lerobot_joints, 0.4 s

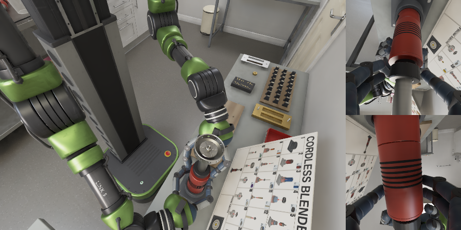R joints 14 9 48 -84 70 -38, 475 -81 899, -11 98 -14, -99 -11 0, 53, tips 0 -36 145, 12 35 146, -12 35 146. L joints -30 -7 101 -6 -42 -120, 471 -71 953, 13 -62 -78, 98 22 -2, 58, tips 0 38 145, 12 -37 147, -12 -37 147. Torso joints 772. Base. Camera 521 -265 1434, -38 47 -79, 78 63 0
{"right_j1.pos": 14.1, "right_j2.pos": 8.5, "right_j3.pos": 48.4, "right_j4.pos": -84.2, "right_j5.pos": 69.9, "right_j6.pos": -38.4, "right_grip.pos": 42, "right_thumb_x.pos": 0.0, "right_thumb_y.pos": -35.5, "right_thumb_z.pos": 144.9, "right_index_x.pos": 11.5, "right_index_y.pos": 35.0, "right_index_z.pos": 146.1, "right_middle_x.pos": -11.5, "right_middle_y.pos": 34.8, "right_middle_z.pos": 146.3, "left_j1.pos": -29.9, "left_j2.pos": -6.7, "left_j3.pos": 101.3, "left_j4.pos": -6.1, "left_j5.pos": -42.0, "left_j6.pos": -120.0, "left_grip.pos": 46, "left_thumb_x.pos": 0.0, "left_thumb_y.pos": 37.8, "left_thumb_z.pos": 144.8, "left_index_x.pos": 11.5, "left_index_y.pos": -37.2, "left_index_z.pos": 146.8, "left_middle_x.pos": -11.5, "left_middle_y.pos": -37.2, "left_middle_z.pos": 147.1, "t1.pos": 772.2, "forward.pos": 0.0, "left.pos": 0.0, "turn_left.pos": 0.0}

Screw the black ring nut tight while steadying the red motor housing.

{"right_j1.pos": 11.5, "right_j2.pos": -6.4, "right_j3.pos": 65.7, "right_j4.pos": -69.9, "right_j5.pos": 49.6, "right_j6.pos": -41.2, "right_grip.pos": 30, "right_thumb_x.pos": 0.0, "right_thumb_y.pos": -18.9, "right_thumb_z.pos": 141.5, "right_index_x.pos": 11.5, "right_index_y.pos": 21.6, "right_index_z.pos": 143.7, "right_middle_x.pos": -11.5, "right_middle_y.pos": 21.2, "right_middle_z.pos": 143.8, "left_j1.pos": -48.5, "left_j2.pos": -4.3, "left_j3.pos": 98.9, "left_j4.pos": -49.7, "left_j5.pos": -72.9, "left_j6.pos": -57.1, "left_grip.pos": 47, "left_thumb_x.pos": 0.0, "left_thumb_y.pos": 38.8, "left_thumb_z.pos": 145.8, "left_index_x.pos": 11.5, "left_index_y.pos": -38.1, "left_index_z.pos": 146.8, "left_middle_x.pos": -11.5, "left_middle_y.pos": -38.0, "left_middle_z.pos": 147.1, "t1.pos": 772.2, "forward.pos": -0.1, "left.pos": 0.0, "turn_left.pos": 0.0}
